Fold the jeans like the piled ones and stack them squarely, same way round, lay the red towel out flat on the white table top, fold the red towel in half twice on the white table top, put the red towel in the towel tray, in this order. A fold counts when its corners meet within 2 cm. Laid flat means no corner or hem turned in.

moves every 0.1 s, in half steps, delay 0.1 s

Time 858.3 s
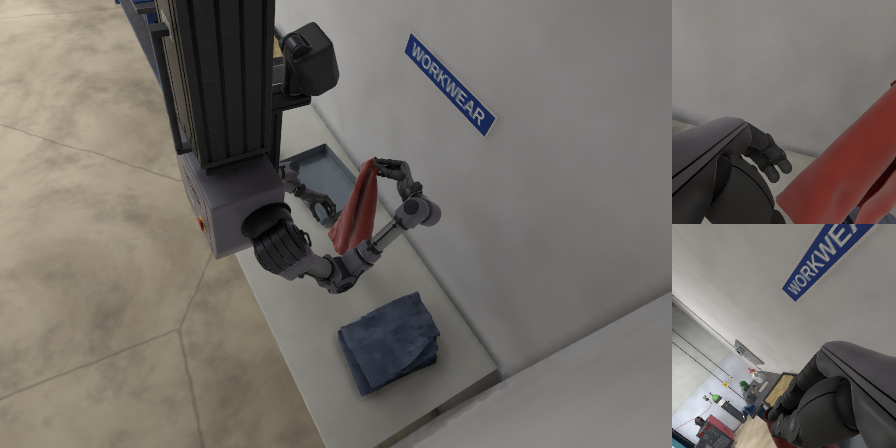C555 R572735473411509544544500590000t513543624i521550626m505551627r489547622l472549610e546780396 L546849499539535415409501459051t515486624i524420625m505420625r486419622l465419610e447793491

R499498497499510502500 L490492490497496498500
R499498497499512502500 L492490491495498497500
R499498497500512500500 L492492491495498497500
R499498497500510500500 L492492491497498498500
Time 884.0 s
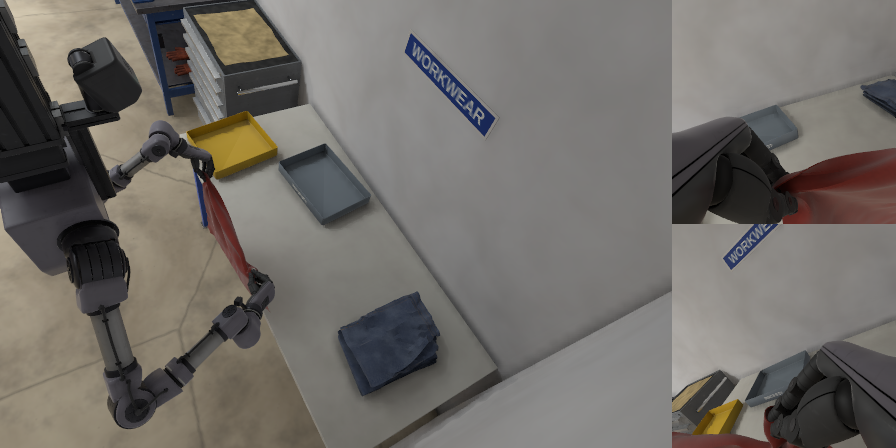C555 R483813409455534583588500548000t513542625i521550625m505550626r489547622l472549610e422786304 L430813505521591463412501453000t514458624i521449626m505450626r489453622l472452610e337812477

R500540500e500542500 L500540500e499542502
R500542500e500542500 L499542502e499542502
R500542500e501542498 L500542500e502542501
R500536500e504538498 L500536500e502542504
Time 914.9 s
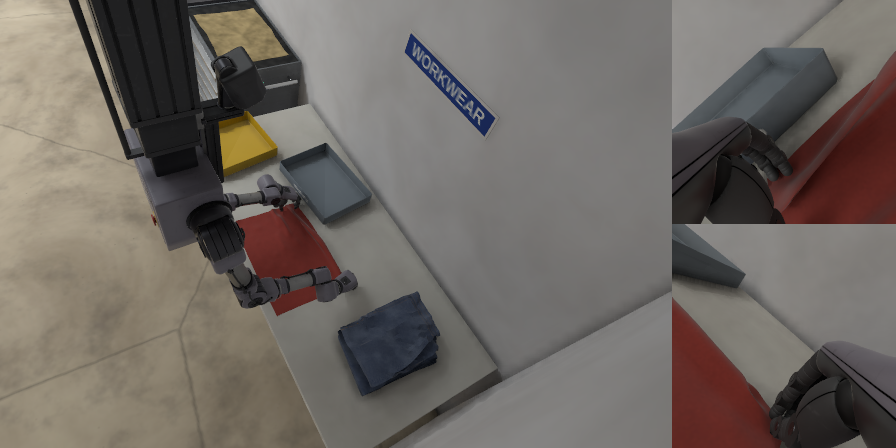C555 R576902453523595522569468565000t515543623i521554626m505553625r489548621l471550609e480828401 L509902546501600502409502458051t513488625i523424625m505419625r486422621l465422610e425829491

Lm500504500r501506500l501505500
Ll501504500
L496512495r500502500
Lt502499500i500500501l500501500
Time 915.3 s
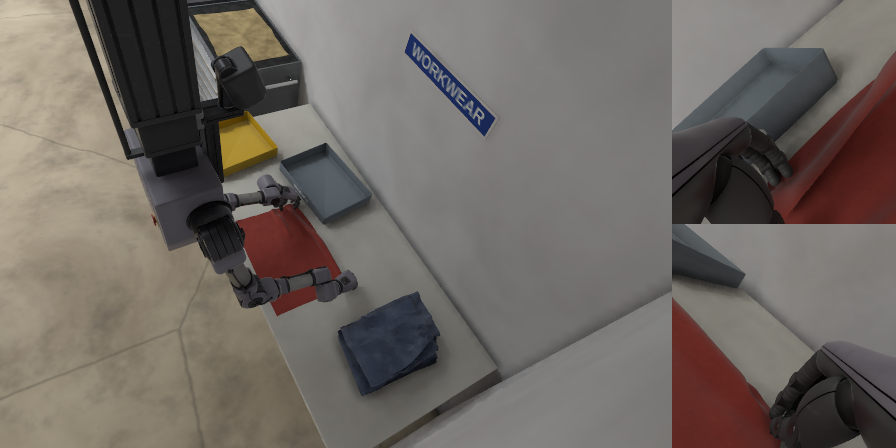C555 R576902453523595522569468565000t515543623i521554626m505553625r489548621l471550609e480828401 L509902546501600502409502458048t513488625i523425625m505424625r487429621l467429610e425829491

L494512494t501505501i501492502m500492501r499491502l498491500
L492512493499500497500t501517501i502479502m500478502r498479502l496482499
Lt502523499i502476500m500476501r497469500l494473494
R497504498 L489514491499500497500t502523496i502479497m500479498r498480499l496482495
L488514493t502516495r499486498l498489496
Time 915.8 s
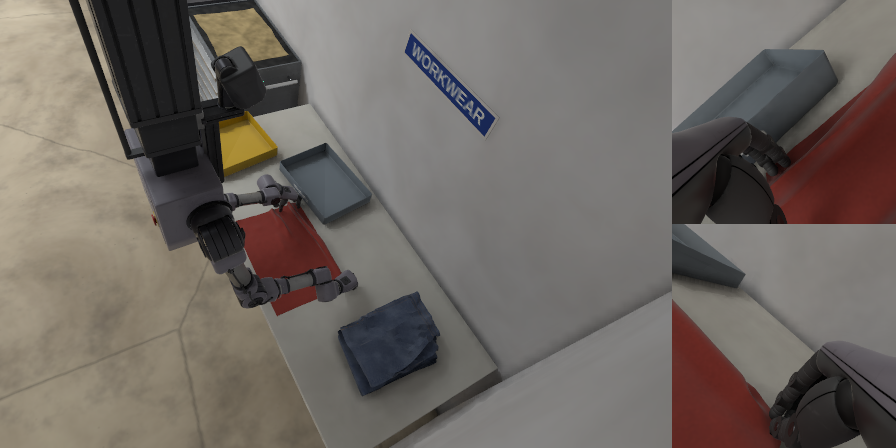C555 R576902453523595522569468565000t515543623i521554626m505553625r489548621l471550609e480828401 L509902546502600501409502458088t514505625i525402627m505402627r485403623l462406607e424829491

L490510494t502510496m500492498r499493499
Lm500497500l499497498
hold
Lt500499501
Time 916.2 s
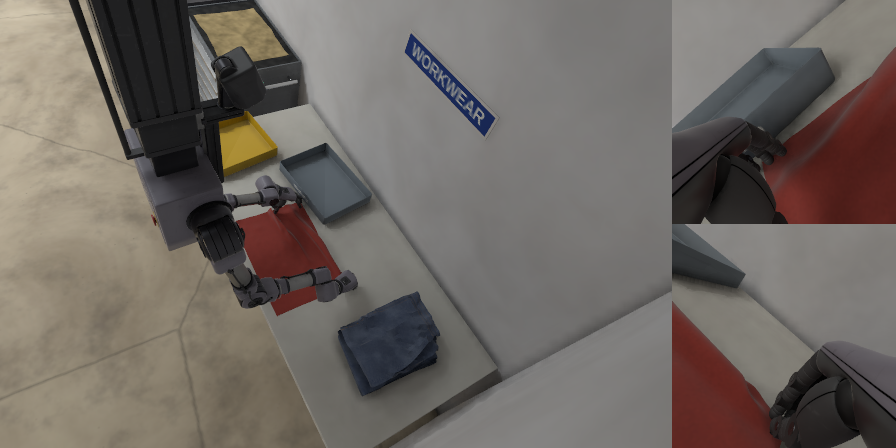C555 R576902453523595522569468565000t515543623i521554626m505553625r489548621l471550609e480828401 L508903545503600501409503458096t516518620i526395624m505392625r484394622l461400604e423829491

Lt500497501l500500501
L495506497t500495502m500501500l500502501
Lt500493502l500500501
Lt500491503m500502501
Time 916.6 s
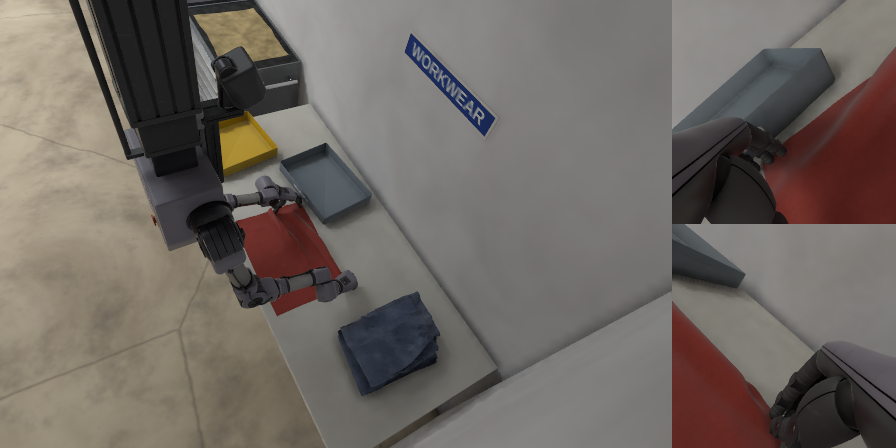C555 R576902453523595522569468565000t515543623i521554626m505553625r489548621l471550609e480828401 L508903545503600501410503458096t516517621i526394624m505392625r484394622l461401605e423829491

Lt500490503
Lt500490503
Lt500490503m500502500l500499500
Lt500490503
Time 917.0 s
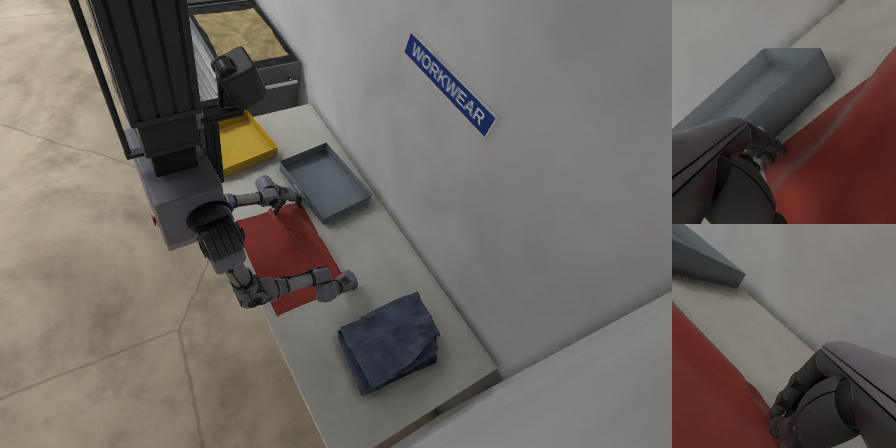C555 R576902453523595522569468565000t515543623i521554626m505553625r489548621l471550609e480828401 L508902545502600501409503458096t516513622i526394624m505393626r484394622l460398603e423829491

Lt500489503m500502500
hold
Lt499490502
Lt499492502
R498500499 L498504499
R498488499497500501500 L497492498t500494501
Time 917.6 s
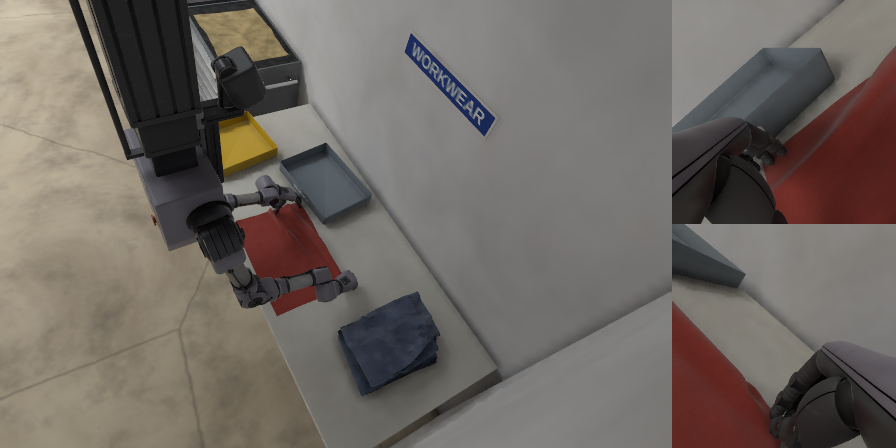C555 R576902453523595522569468565000t515543623i521554626m505553625r489548621l471550609e480828401 L508902545502600501410502457096t515510623i526394624m505394625r484394622l460398603e423829491

R498474499 L497480498t500496500
R498466499i500500499m500501500r500502500l500501500 L498470499501502498500t500502499m500499500
R496466495499498502500t500497500i500503500m500503500r499507500l498507500 L497466501t500506499
R483462481496498502500r499508500 L482462503501506498500t500506499
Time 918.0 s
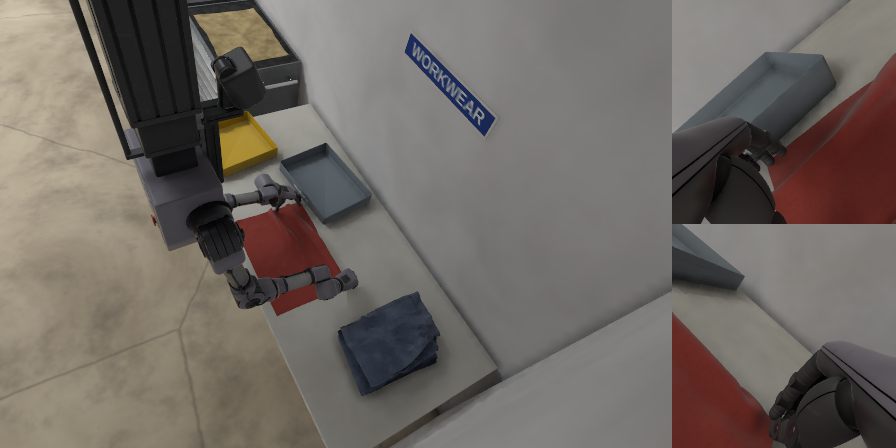C555 R576897452522595521569469565000t515540624i521553625m505553625r489548621l471550609e478829400 L508899545503600501409503458096t515506624i526394624m505395625r484394622l460398603e422829489

R470458464495500504500l499505500 L467460506501508494500
R457460455494500506500l499503500 L457458507502510492500
R459460454494500506500 L457458508502512492500t500501500
R461456450494500506500l500501500 L460456509504512493500
